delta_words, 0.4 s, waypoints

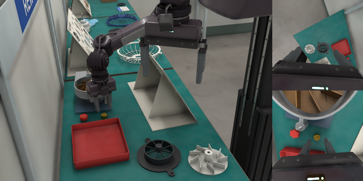R -163 680 1047, 0 100 0, 89 0 45, 43. L 68 306 596, 0 100 0, -94 0 34, 110. Base. Camera 1514, -2 50 86, 100 4 0

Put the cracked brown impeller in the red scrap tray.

R left 23 up 77 away 42 cw 6 close 3 L right 0 B500500500
